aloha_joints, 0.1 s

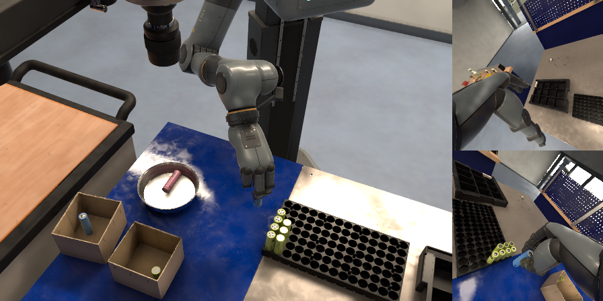R joints -10 24 4 129 16 -75 15, 489 -356 158, 12 -1 -99, 99 -11 12, 8, tips 16 34 123, 25 60 125, 6 58 125, -14 43 56. L joints 104 47 -67 78 -103 86 -127, 606 -1 479, 0 0 -100, -100 0 0, 96, tips 17 13 122, 29 -106 123, 6 -107 125, -18 -107 121. Torso joints 696. Camera 993 -623 841, -65 25 -71, 35 94 1
[1.816, 0.823, -1.165, 1.364, -1.791, 1.503, -2.208, 1.00, 0.017, 0.013, 0.122, 0.029, -0.106, 0.123, 0.006, -0.107, 0.125, -0.018, -0.107, 0.121, -0.181, 0.411, 0.076, 2.257, 0.280, -1.311, 0.260, 0.09, 0.016, 0.034, 0.123, 0.025, 0.060, 0.125, 0.006, 0.058, 0.125, -0.014, 0.043, 0.056, 0.696]

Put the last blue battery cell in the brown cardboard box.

[1.816, 0.824, -1.165, 1.365, -1.791, 1.503, -2.208, 1.00, 0.017, 0.013, 0.122, 0.029, -0.106, 0.123, 0.006, -0.107, 0.125, -0.018, -0.107, 0.121, -0.231, 0.457, 0.228, 2.239, 0.431, -1.293, 0.171, 0.00, 0.019, 0.058, 0.114, 0.024, 0.047, 0.120, 0.006, 0.046, 0.119, -0.014, 0.043, 0.056, 0.696]
